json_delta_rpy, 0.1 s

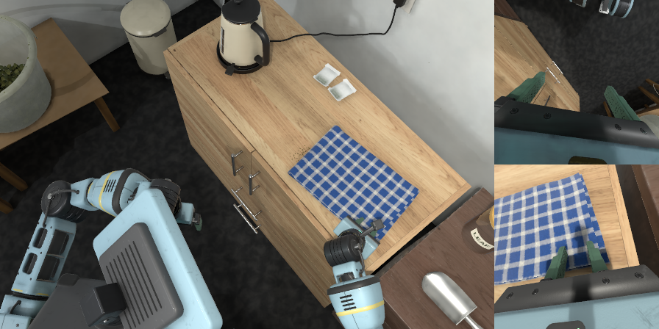R 500 -594 534, 55 -44 -71, -62 -79 1, 37. L 426 -70 607, 0 0 -100, 0 100 0, 110. Camera 121 -319 1767, 39 7 -92, 12 -99 -2

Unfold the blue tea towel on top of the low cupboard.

{"right": {"position": {"x": 0.7, "y": -0.6, "z": -1.8}}}
